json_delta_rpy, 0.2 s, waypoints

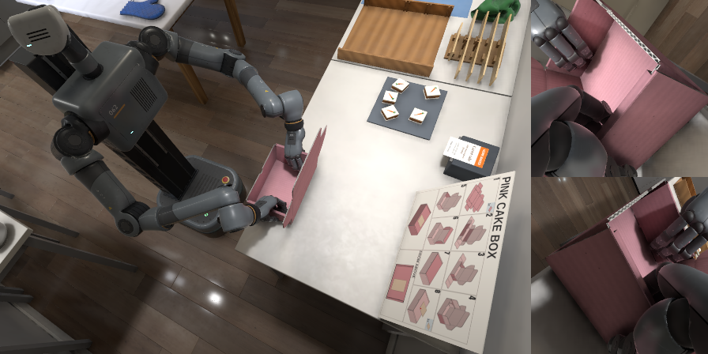R 676 -115 825, 41 -4 -91, -6 100 -7, 3, tips 14 42 122, 25 62 123, 6 62 123, -14 60 121. L 671 124 830, 35 11 -93, -8 99 9, 26, tips 17 -34 124, 26 -77 125, 6 -75 125, -15 -71 121. Base. Camera 923 -342 1768, -33 33 -89, 89 43 -17

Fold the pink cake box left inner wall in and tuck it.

{"right": {"position": {"x": 0.1, "y": -0.7, "z": -0.2}, "rotation": {"roll": -0.2, "pitch": 0.1, "yaw": 0.1}, "grip": 0.00, "thumb": {"thumb_x": 5.8, "thumb_y": 30.3, "thumb_z": -16.7}, "index": {"index_x": -2.1, "index_y": -19.5, "index_z": -8.7}, "middle": {"middle_x": 0.0, "middle_y": -6.2, "middle_z": -2.4}, "ring": {"ring_x": -0.1, "ring_y": -4.1, "ring_z": -1.4}}, "left": {"position": {"x": 0.9, "y": 0.8, "z": 0.4}, "rotation": {"roll": -3.1, "pitch": -1.8, "yaw": -0.9}, "grip": 0.00, "thumb": {"thumb_x": 3.0, "thumb_y": -26.8, "thumb_z": -11.3}, "index": {"index_x": -1.5, "index_y": 17.4, "index_z": -4.0}, "middle": {"middle_x": 0.0, "middle_y": 9.0, "middle_z": -2.5}, "ring": {"ring_x": 0.0, "ring_y": 4.8, "ring_z": -1.5}}}
